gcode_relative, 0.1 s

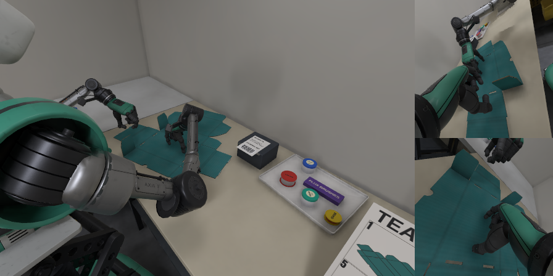R 533 -47 16, 1 1 -100, 18 98 1, 52, tips 14 -1 124, 15 89 125, 6 44 73, -10 41 65, -21 40 58. L 465 137 84, 4 -16 -99, -24 96 -17, 16, tips 17 -25 106, 17 -68 108, 6 -44 74, -10 -40 66, -22 -39 60. Base. Camera -36 -558 576, 70 43 -57, 51 -86 -2

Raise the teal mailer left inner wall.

T1 G91 G1 X0.0 Y0.0 Z0.0 A0.0 B0.0 C0.0 S49.6
T2 G91 G1 X9.5 Y17.8 Z-7.8 A0.0 B0.3 C-1.3 S10.0
T2 M100 (thumb) 0.5 -8.0 -3.2
T2 M100 (index) 1.6 9.6 -3.8
T2 M100 (middle) 0.0 0.0 -1.3
T2 M100 (ring) 0.0 0.0 -2.1
T2 M100 (little) 0.8 0.0 -2.1
